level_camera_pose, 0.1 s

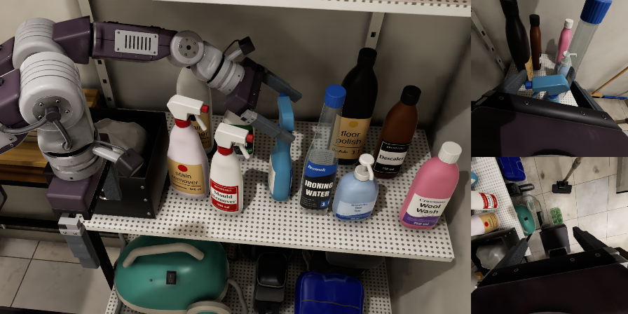R -202 597 395, 0 100 0, -10 0 -99, 110. L 115 681 720, 82 57 -11, -20 10 -98, 107. Camera 913, 0 75 66, 100 0 0
R450649349500600500490500401110 L529670430582557489480510402107

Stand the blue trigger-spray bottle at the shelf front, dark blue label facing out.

L529671430582557489480510402107
